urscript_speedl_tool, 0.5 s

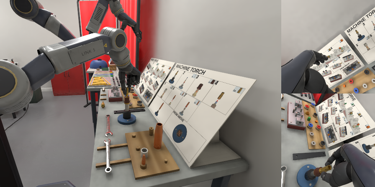R -55 177 570, 0 100 0, 42 0 91, 7, tips 16 31 125, 16 62 126, 7 44 70, -10 41 62, -21 41 56. L -64 -53 818, 0 100 0, -97 0 -23, 96, tips 15 12 123, 21 -106 124, 4 -106 125, -13 -107 122, -28 -104 102. Base. Camera 328, 1 32 95, 100 -4 0

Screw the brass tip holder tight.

speedl(in_tool([0.000, 0.000, 0.000, 0.00, 0.00, 0.00]), a=5) # right
rq_move(255) # right
set_thumb([-0.016, 0.021, -0.001]) # right
set_index([0.017, -0.020, -0.002]) # right
set_middle([0.000, 0.000, 0.000]) # right
set_ring([0.000, 0.000, 0.000]) # right
set_little([0.000, 0.000, 0.000]) # right
speedl(in_tool([0.000, 0.000, 0.000, 0.00, 0.00, 0.00]), a=5) # left
rq_move(0) # left
set_thumb([0.000, 0.000, 0.000]) # left
set_index([0.000, 0.000, 0.000]) # left
set_middle([0.000, 0.000, 0.000]) # left
set_ring([0.000, 0.000, 0.000]) # left
set_little([0.000, 0.000, 0.000]) # left
set_base([0.000, 0.000, 0.000])
